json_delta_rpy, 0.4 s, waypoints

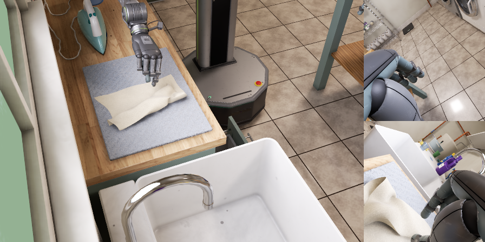R 672 -611 945, 37 -23 -90, 92 19 34, 17, tips 18 32 148, 18 80 149, 8 52 88, -12 48 78, -25 46 71. L 729 265 1006, 0 0 -100, -100 0 0, 114, tips 18 13 147, 25 -124 148, 5 -124 149, -15 -125 145, -33 -123 122. Camera 1721 -848 1879, -64 21 -73, 34 94 -3

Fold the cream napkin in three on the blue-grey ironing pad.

{"right": {"position": {"x": -7.2, "y": 51.7, "z": -15.0}, "rotation": {"roll": -3.3, "pitch": 5.1, "yaw": 31.0}, "thumb": {"thumb_x": 0.0, "thumb_y": -0.7, "thumb_z": 0.0}, "index": {"index_x": -0.1, "index_y": 0.0, "index_z": 0.0}, "middle": {"middle_x": -0.1, "middle_y": 0.1, "middle_z": 0.2}, "ring": {"ring_x": 0.0, "ring_y": 0.0, "ring_z": -0.5}, "little": {"little_x": 0.3, "little_y": 0.0, "little_z": 0.0}}, "left": {"position": {"x": 0.4, "y": 0.1, "z": -0.3}}}
